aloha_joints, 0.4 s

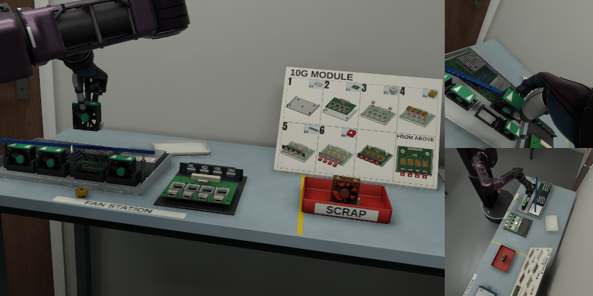R joints 110 50 -113 121 59 -68 82, 497 -147 189, 0 0 -100, 100 -5 0, 20, tips 12 23 104, 20 55 105, 5 56 105, -8 35 48, -18 34 43. Torso joints 705. Base. Camera -507 -593 447, 94 12 -31, 14 -99 5
[1.919, 0.875, -1.975, 2.117, 1.036, -1.192, 1.436, 0.25, 0.012, 0.023, 0.104, 0.020, 0.055, 0.105, 0.005, 0.056, 0.105, -0.008, 0.035, 0.048, -0.018, 0.034, 0.043, 0.705, 0.000, 0.000, 0.000]

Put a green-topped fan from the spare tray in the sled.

[1.921, 0.869, -1.973, 2.118, 1.038, -1.196, 1.440, 0.06, 0.015, 0.042, 0.099, 0.019, 0.046, 0.102, 0.005, 0.046, 0.101, -0.008, 0.035, 0.047, -0.018, 0.034, 0.043, 0.705, 0.000, -0.001, 0.000]
